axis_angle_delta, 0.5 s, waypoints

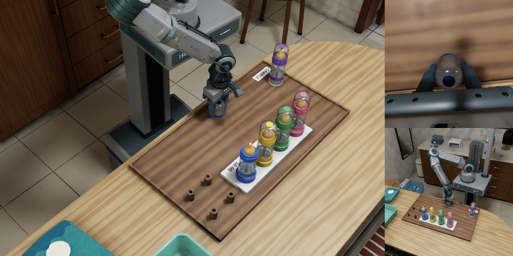R 371 -79 32, 0 0 -100, 7 -100 0, 46. Base. Camera 1181 -906 1260, -49 43 -76, 65 76 1

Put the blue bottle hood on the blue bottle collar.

position: 2.9 -1.4 6.6; rotation: -0.01 -0.01 -1.00 8.1; gripper: 4.0
base: 0.0 0.0 0.0
